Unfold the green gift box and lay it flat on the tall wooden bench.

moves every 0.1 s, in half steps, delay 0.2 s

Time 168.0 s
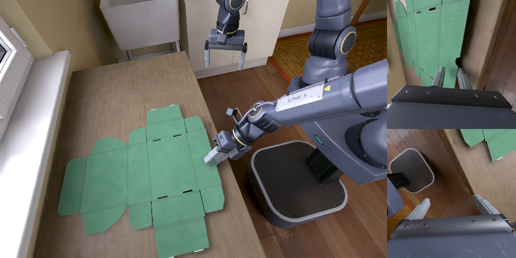C554 R524615404500600499402500519110e590523431 L508648324443581486579559519031e584542302

L512502503505500477504
L514500503504500480500
L516498504503500486504
L517494506503500488500
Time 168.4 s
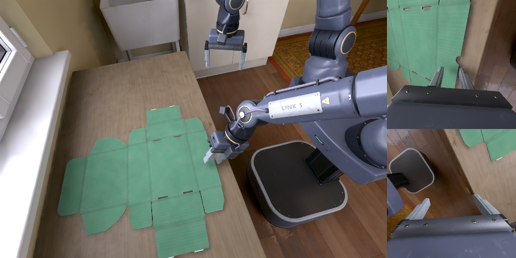C554 R524615404500600499402500519110e590523431 L509648325459591490588543522038e583545296

L520492504502500490500
L514494501501500494500
hold
hold
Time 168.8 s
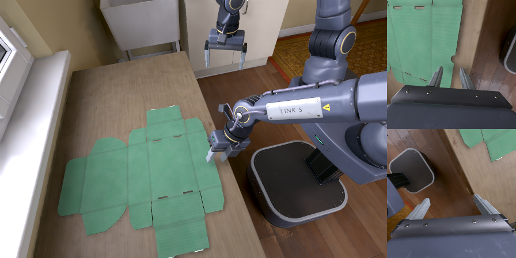C554 R524615404500600499402500519110e590523431 L512647326466594492591535523042e583545294

hold
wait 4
L509480498503500497506
L517462496504500493513
L523456491502500490500
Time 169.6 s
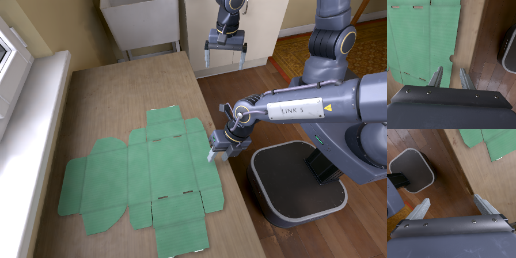C554 R524615404500600499402500519110e590523431 L513647326467594492591534523042e584544293

L523460489502500490519
L526464485502500490500
L528466484502500490507
L531468482502494492500
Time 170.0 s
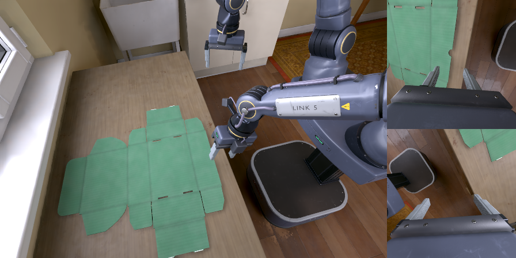C554 R524615404500600499402500519110e590523431 L517638324473596494593527523061e589541289

L532468476504486493507
L533466473504484491500
L534466467504484491507
L537470461504484491500
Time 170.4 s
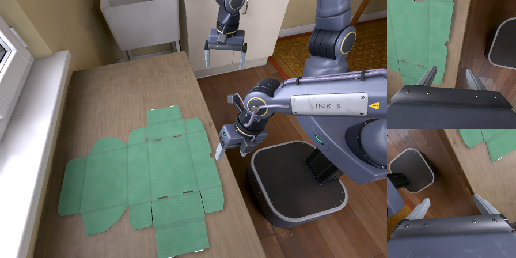C554 R524615404500600499402500519110e590523431 L524631319480598495593521530075e596537286

L541470456504484491507
L544472449504484491500
L548474443504484493507
L551474440504482493500
